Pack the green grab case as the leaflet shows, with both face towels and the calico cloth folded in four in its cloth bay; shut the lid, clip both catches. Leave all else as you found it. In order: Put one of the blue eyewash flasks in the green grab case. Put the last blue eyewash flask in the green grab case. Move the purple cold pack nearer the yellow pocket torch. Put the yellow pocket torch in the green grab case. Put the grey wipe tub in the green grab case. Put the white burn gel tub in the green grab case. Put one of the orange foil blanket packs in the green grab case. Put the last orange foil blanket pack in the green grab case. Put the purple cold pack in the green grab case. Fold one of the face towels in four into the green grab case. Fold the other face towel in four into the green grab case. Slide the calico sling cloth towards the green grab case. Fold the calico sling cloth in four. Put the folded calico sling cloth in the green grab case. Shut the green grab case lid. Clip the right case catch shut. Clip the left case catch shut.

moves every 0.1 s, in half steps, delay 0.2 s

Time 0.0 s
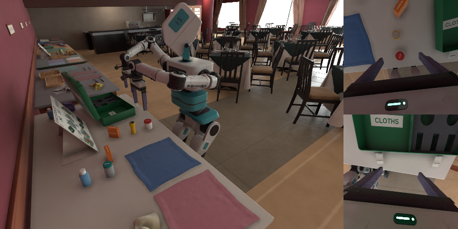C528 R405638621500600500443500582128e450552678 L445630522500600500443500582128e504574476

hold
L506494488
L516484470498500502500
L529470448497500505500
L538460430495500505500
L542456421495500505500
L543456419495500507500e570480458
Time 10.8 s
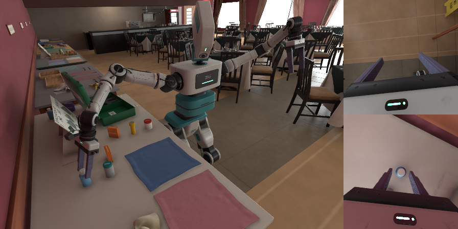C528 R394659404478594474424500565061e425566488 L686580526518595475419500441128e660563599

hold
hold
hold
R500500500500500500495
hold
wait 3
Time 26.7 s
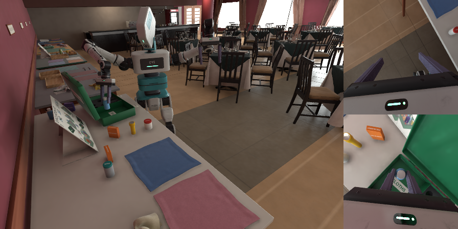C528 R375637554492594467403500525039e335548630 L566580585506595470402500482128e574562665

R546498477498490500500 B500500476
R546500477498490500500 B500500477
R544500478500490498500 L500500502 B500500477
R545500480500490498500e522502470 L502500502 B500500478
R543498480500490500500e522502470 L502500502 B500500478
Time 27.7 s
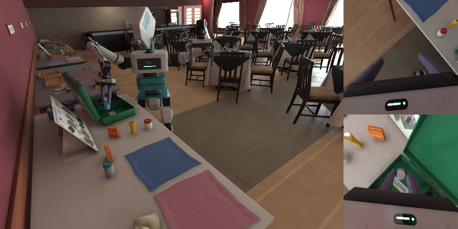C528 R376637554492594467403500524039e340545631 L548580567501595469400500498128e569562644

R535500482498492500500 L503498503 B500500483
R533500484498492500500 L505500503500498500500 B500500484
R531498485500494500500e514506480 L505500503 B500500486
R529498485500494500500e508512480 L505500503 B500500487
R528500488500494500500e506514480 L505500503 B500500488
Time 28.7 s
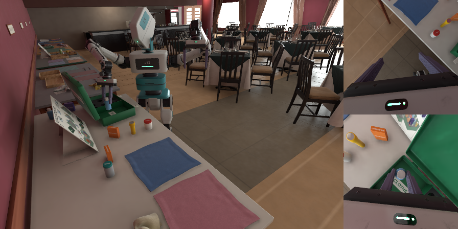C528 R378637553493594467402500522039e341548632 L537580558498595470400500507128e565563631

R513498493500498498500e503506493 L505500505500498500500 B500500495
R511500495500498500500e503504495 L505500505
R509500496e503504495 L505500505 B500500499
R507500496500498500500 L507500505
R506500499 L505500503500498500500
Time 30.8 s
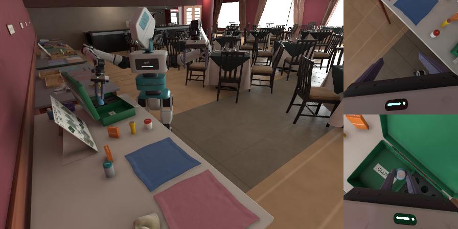C528 R355637576490594467405501530039e317560658 L537580558498595470400500507128e565563630

R438548545
R454550531500502502500
R471538517
R485520507
hold
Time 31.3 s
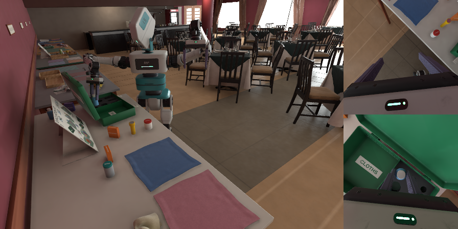C528 R339646590489594467406501534039e308584677 L537580558498595470400500507128e565563630

hold
hold
R500502500
R500508500
R500510500
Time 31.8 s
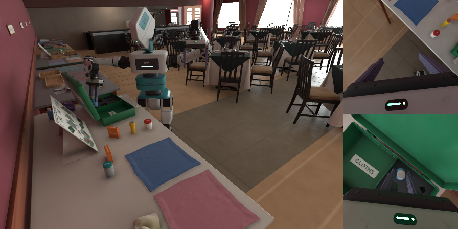C528 R337649591488594468406500535039e307587678 L537580558498595469400500507128e565563630

R498510500
R498510502
R500512502
R502512500
R500510500502500500500
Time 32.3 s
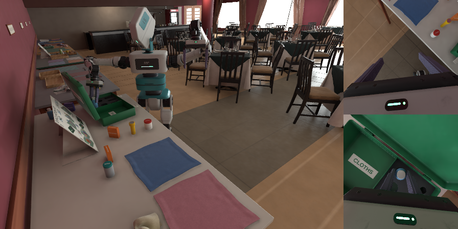C528 R336652591488594468406500535039e307588678 L537580558498595469400500507128e565563630

R498510500
R498514502
R499516504
R501512504
R501512504
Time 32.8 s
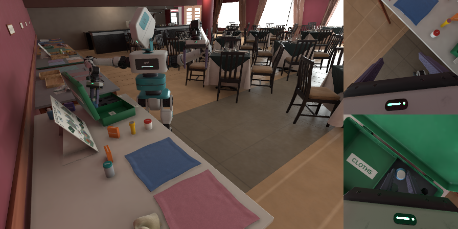C528 R337655591488594468406500535039e307588678 L537580558498595470400500507128e565563630

R499512504
R499512504
R499514504
R499514504
R499512504
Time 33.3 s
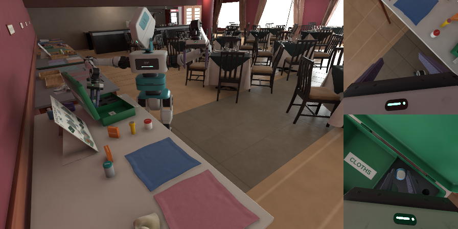C528 R337658591488594468406500535039e307588678 L537580558498595470400500507128e565563630

R499512504
R499512504
R498512502
R498510502
hold
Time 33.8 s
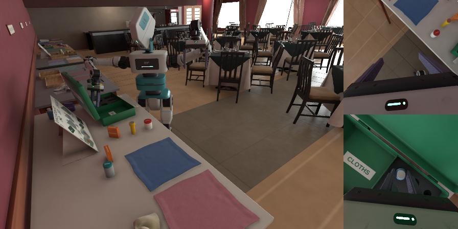C528 R337661591488594468406500535039e307588677 L537580558498595470400500507128e565563630

hold
R500500500500500500500
hold
hold
hold
R500500500500500500511
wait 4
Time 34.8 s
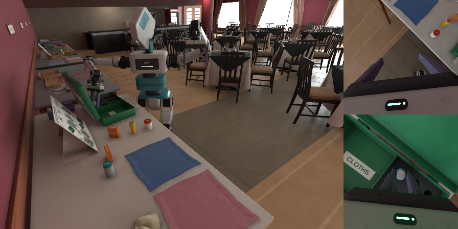C528 R337661591488594468406500535039e307587677 L537580558498595469400500507128e565563630

hold
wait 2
R501482504
R502460508
R502436510
R499422513502500500503
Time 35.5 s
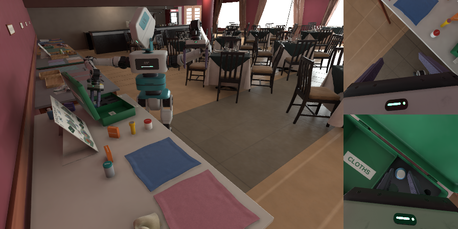C528 R337659591488594468406500535050e307588677 L537580558498595470400500507128e565563630

R482426531504500499500
R467440553506496499506
R452460570508494498500e515614529
R442476579508494498503e521596538
R436486582508494500500e521562547
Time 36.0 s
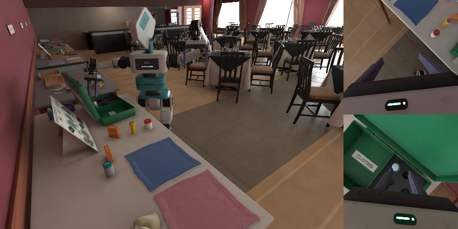C528 R332640600490595469405501532056e308602682 L537580558498595470400500507128e565563630

R434488582508494500503e518536553
R429488577506492501500e516518562
R426492574502492502503e518508564
R424496570500492502500e521506565
R421498567498492502500e522504561
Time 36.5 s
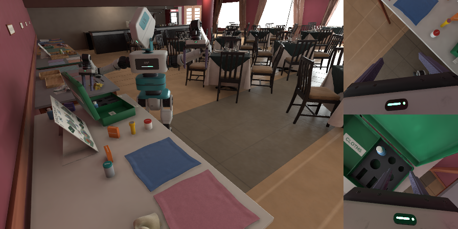C528 R315636622494596473403501525065e314619696 L537580558498595470400500507128e565563630

R418500562497492503500e521496559
R414500556495490503504e519486557
R407502541491490504500e516490542
R400504520485490505500e508498517
R400506492480488504500
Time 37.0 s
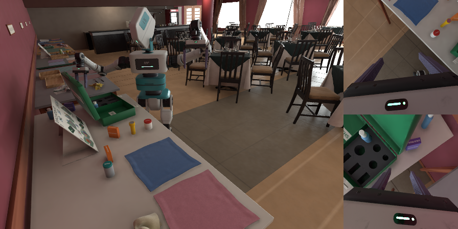C528 R293636639496595468401502516069e320620712 L537580558498595469400500507128e565563630

R402506467478488503500
R410508444476490503500
R417508431475490506500
R420508426473492506500
R422506427472492504500
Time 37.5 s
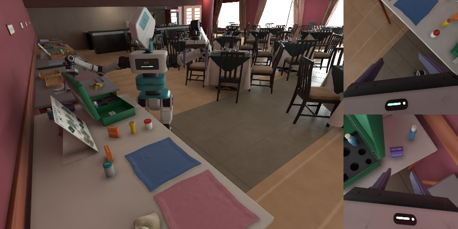C528 R268637632500586449400503505069e318618709 L537580558498595469400500507128e565563630

R438506442478494503500
R456504459486496503500
R477502479493500504500
hold
hold
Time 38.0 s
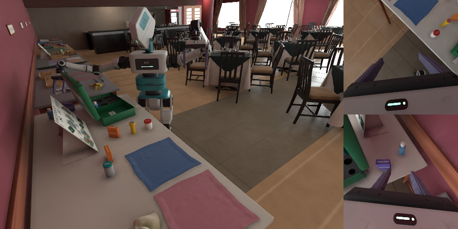C528 R252639617503575434400502497069e312613697 L537580558498595469400500507128e565563630

R498500500500500502500
hold
hold
R501506477498502500500
R504514452e496490493
R509520428498502500500
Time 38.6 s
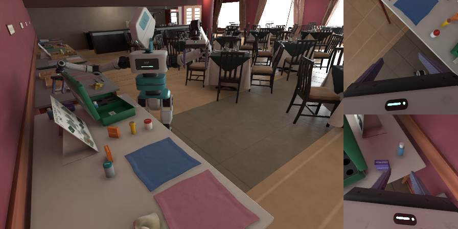C528 R252639617502575433400500498069e312613697 L537580558498595469400500507128e565563630

R509526414496504501500
R510526406494504499500
R511526405496504499500
R510528408496504501500
R509530414494502501497e488434458
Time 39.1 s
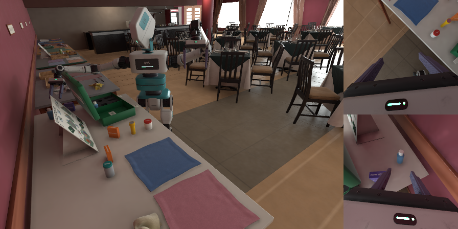C528 R254645597500573431400500500069e310609691 L537580558498595469400500507128e565563630

R505530433496502501500
R499532451
R495530458498502500496
R494532462
R498536464
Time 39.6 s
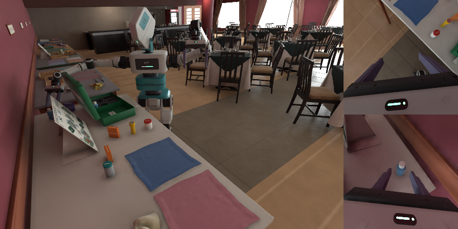C528 R256653577499571430400500502066e307591678 L537580558498595469400500507128e565563630

R501530469
R502518483
hold
hold
hold
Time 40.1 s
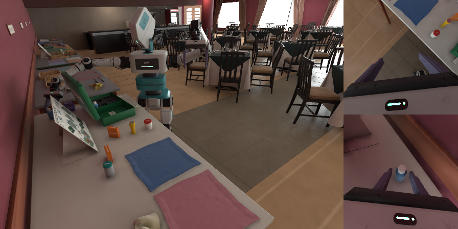C528 R256661568498571429400500502062e309589664 L537580558498595470400500507128e565563630

hold
R499502496500506500497
R499504494500510500496
R499506494500512502500
R499506494500512502500
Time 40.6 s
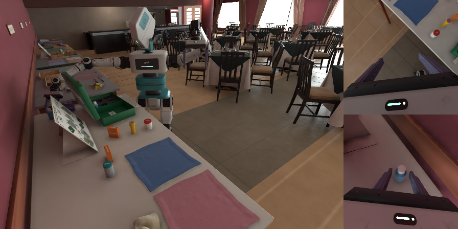C528 R255661568496571429400500505062e309589665 L537580558498595469400500507128e565563630

hold
hold
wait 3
R500500500500500498495
hold
hold
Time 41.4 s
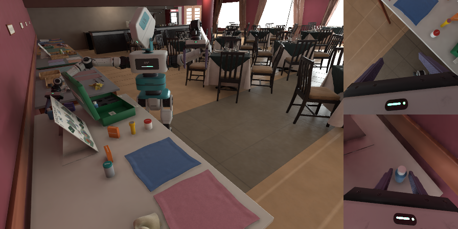C528 R255662567491571430401499512058e308588666 L537580558498595469400500507128e565563630

hold
R500500500500500502495
hold
R500500500500500500495
hold
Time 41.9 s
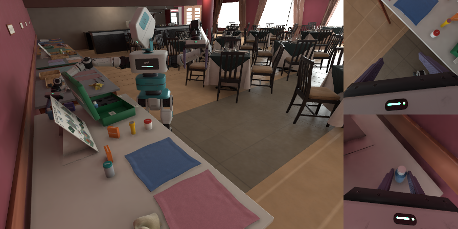C528 R255662567491571430401500512048e308588666 L537580558498595469400500507128e565563630

R500500500500500500495
hold
R500500500500500500495
hold
R500500500500500500495
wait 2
R498482502
R495462507500496500500
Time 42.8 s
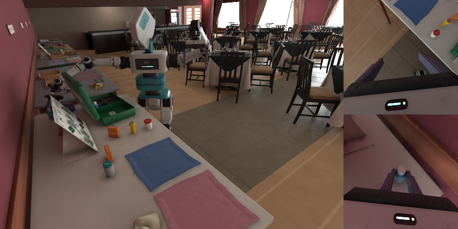C528 R255662567491571430401500512039e308588666 L537580558498595469400500507128e565563630

R493444516502494498500
R490434527502494498500
R485440553502494500500
R483456578502492500500
R483466588504492499500e498580566
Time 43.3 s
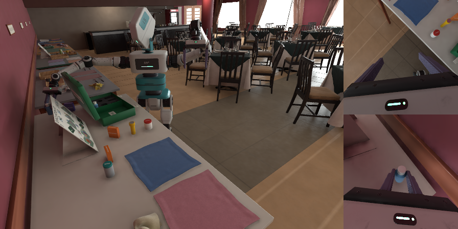C528 R254651570494571430400500508039e308586671 L537580558498595470400500507128e565563630

R486470591504494499500e503578551
R489472597506496501500e508564543
R498474599506496501500
R512480598506496499500
R525484595508498498500
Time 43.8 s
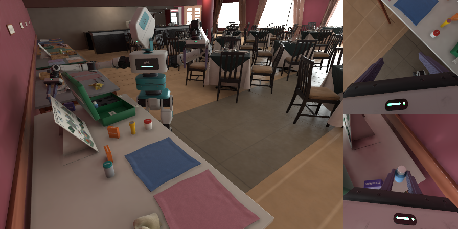C528 R250641594498574432400500502039e308603686 L537580558498595470400500507128e565563630

R539488592508498500500
R551490589508498500500
R560492583510500500500e530540553
R568492575510502498500e530534553
R578492566510504498500e532532550
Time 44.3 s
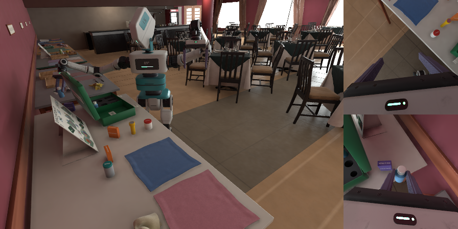C528 R257637619499578437400500501039e314619698 L537580558498595470400500507128e565563630

R583494559512504497500e534518558
R588494552512504497500e535512556
R592494543510504498500e535508554
R597496521506504499500e534504552
R598498498e529508537
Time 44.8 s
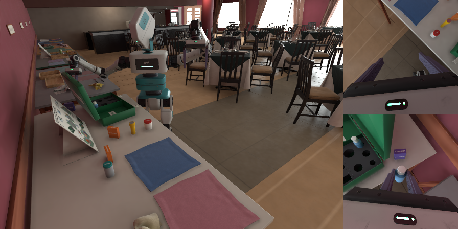C528 R278635637496583445400500507039e324626713 L537580558498595469400500507128e565563630

R594500471496500499500e520516514
R586502446491500498500e510516500
R579504431489498498500
R574504426488498501500
R573504424488498501500
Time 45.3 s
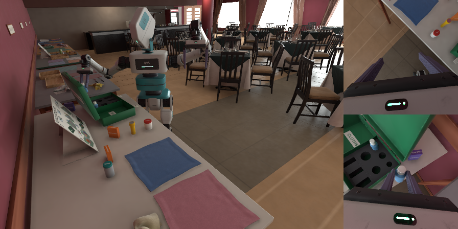C528 R303635633494583445401500511039e330630720 L537580558498595470400500507128e565563630

R571504425488498501500e488510474
R562516429488498501500
R549530436485498499500
R533540447487498499500
R521546458490498500500
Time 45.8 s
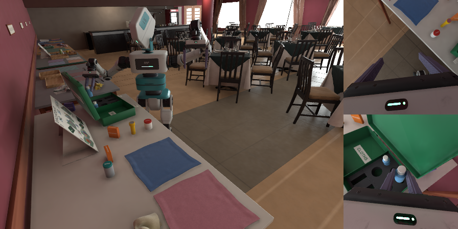C528 R320638613493577437401500511039e328632715 L537580558498595470400500507128e565563630

R514540472492498502500
R508528482494498501500
R505516493
hold
hold
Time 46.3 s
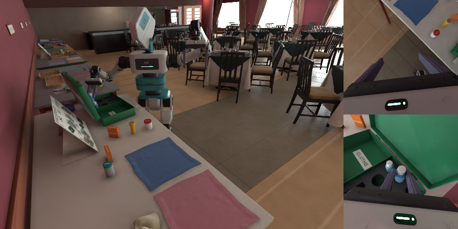C528 R326648603493571430400500510039e332637716 L537580558498595469400500507128e565563630

hold
R502502500
R502506500
R500510500
R500512500
R500512500
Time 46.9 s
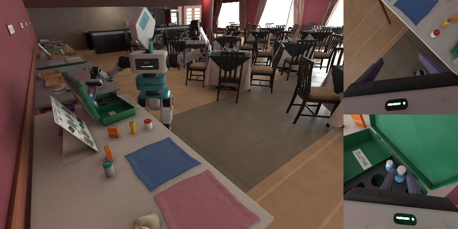C528 R326649603493571430400500509039e333637716 L537580558498595470400500507128e565563630

R502510500
R502510500
R500510500
R500510500
R500512500
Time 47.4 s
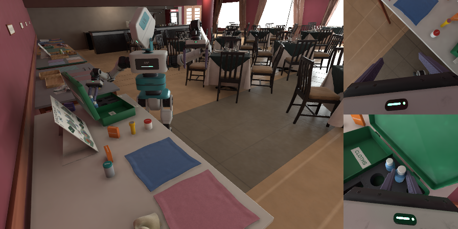C528 R326653603493571430400500509039e334638717 L537580558498595470400500507128e565563630

R500512500
R500510500
R500510500
R500510500
R500510500
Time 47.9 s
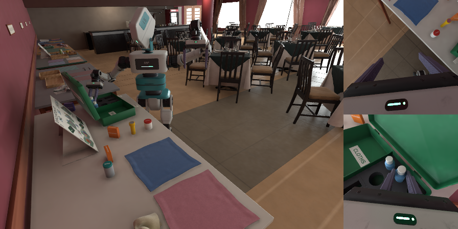C528 R326656603493571430400500509039e336639718 L537580558498595469400500507128e565563630

R500510500
R500512500
R500512500
R500510502
R500510502
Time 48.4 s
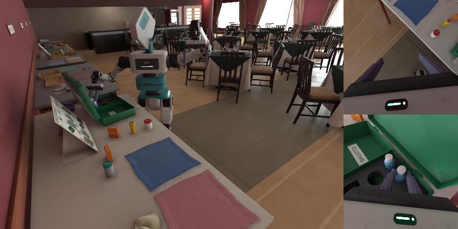C528 R326659602493571430400500509039e337639719 L537580558498595469400500507128e565563630

R500510500
R500510500
hold
R500500500500500500500
hold
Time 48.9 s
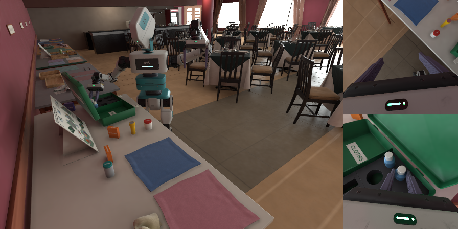C528 R326661603493571429400500509039e338640720 L537580558498595469400500507128e565563630

hold
hold
hold
hold
R500500500500500500511
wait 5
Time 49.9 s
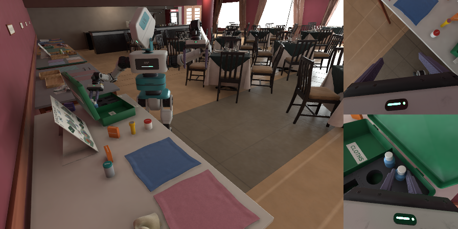C528 R326661603493571430400500509042e339640720 L537580558498595469400500507128e565563630

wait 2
R501482506
R501460512502500500500
R500440518504500499500
R497428525504500499503
R484430538506500499500
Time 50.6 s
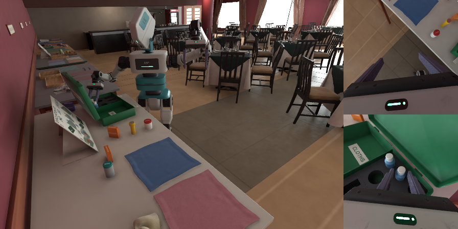C528 R326657604493571430400500509050e337639720 L537580558498595469400500507128e565563630

R469442552508498498507
R450466562508498498500
R436486570510498500505
R430496573510498500500
R430498573510498500504
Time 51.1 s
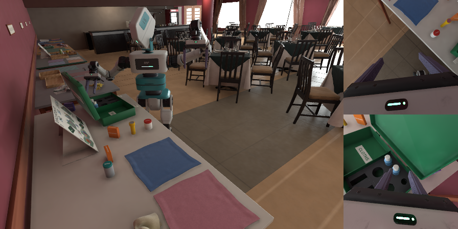C528 R320641616495575434400501509057e334635720 L537580558498595470400500507128e565563630

R428498572508498500500
R425500566508498500505
R420508553504494499500
R414516536498490498504
R412526510490486500500
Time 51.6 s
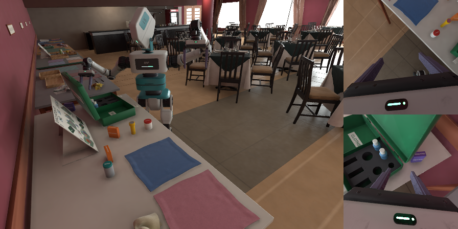C528 R301640635497580440400501506071e336633724 L537580558498595469400500507128e565563630

R413532487484484502500
R417538469480484500500
R425542457479482499504
R442548443480484500500
R464552432482488502500
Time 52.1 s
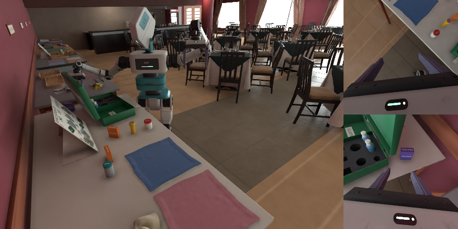C528 R278646637507573432400502491075e330632718 L537580558498595469400500507128e565563630

R495554423488492501500e492512465
R517550422494496501500
R523540437496500501500
R517528457
R509516477
